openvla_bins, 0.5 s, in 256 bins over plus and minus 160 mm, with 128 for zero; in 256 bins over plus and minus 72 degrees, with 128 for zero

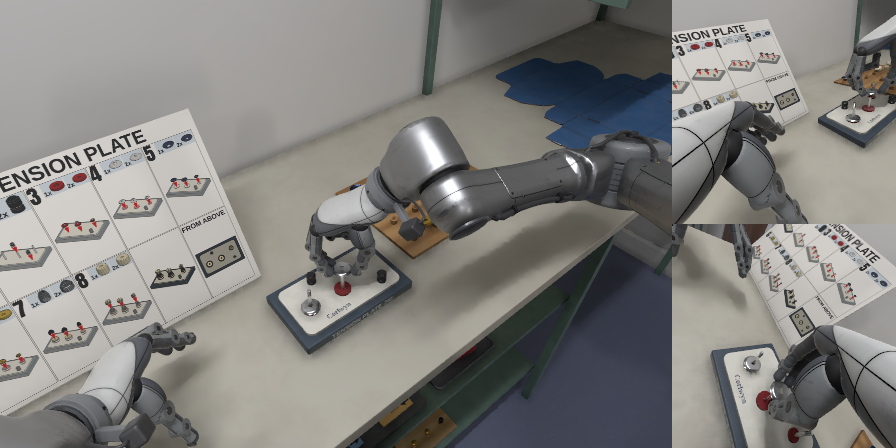R 8 65 693, 4 73 68, -97 -13 19, 24, tips 15 29 134, 25 69 136, 7 70 136, -11 46 63. L -185 201 564, 41 46 79, 32 74 -60, 104, tips 9 10 133, 25 -112 135, 6 -113 135, -11 -113 131. Base. Camera 601, -4 -73 -68

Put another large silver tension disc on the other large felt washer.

128 133 132 128 128 128 23 128 128 128 128 128 128 128 128 128 128 128 128 128 128 128 128 128 128 255 128 128 128 128 128 128 128 128 128 128 128 128 128 128 128
